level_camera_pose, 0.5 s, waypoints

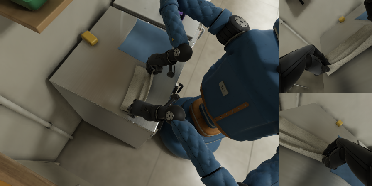R 140 728 428, 10 99 -6, -86 11 50, 0, tips 18 43 121, 25 59 125, 6 59 125, -13 52 121. L 55 729 224, -16 99 6, 92 17 -35, 0, tips 15 -37 124, 24 -53 126, 6 -54 126, -13 -48 121. Camera 1618, 9 92 39, 100 -9 0
R535682357510599494414511550000t500500500i500500500m500500500r500500500 L514682306484599506592517465000t500500500i500500500m500500500r500500500

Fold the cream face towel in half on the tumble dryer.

R544684353519597485425524561000t503524488i498480492m500488495r500501500 L523684302484599506592517464000t507463482i498523489m500512493r500499500
